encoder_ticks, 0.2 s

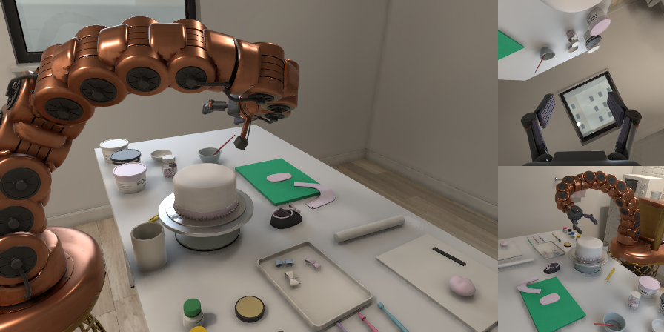R joints -10 11 22 17 27 33 95, 545 139 300, -18 91 -38, -92 -1 40, 86. Torso joints 480. Camera 199 -682 550, 42 81 -41, 89 -46 1
1932,2171,2294,2238,2355,2426,3132,86,480

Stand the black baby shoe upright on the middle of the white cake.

1991,2173,2241,2245,2321,2392,3252,86,480
